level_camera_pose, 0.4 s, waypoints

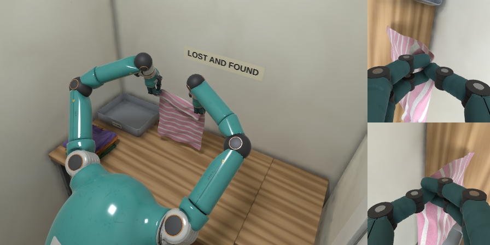R 116 769 1061, 20 85 49, -33 53 -78, 0, tips 0 -1 141, 12 -1 142, -12 7 146. L -93 728 1146, 20 85 49, 33 -53 78, 0, tips 0 3 142, 12 -6 144, -12 -6 145. Base. Camera 1885, 2 63 78, 100 -4 0
R529692515520585549467553422000t500500500i500500500m500500500 L477682536520585549533447578000t500500500i500500500m500500500 B500500500

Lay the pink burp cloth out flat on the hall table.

R537692516522585547464552423000t500519487i500487493m500477488 L487682540522585547536448577000t500479486i500517491m500518491
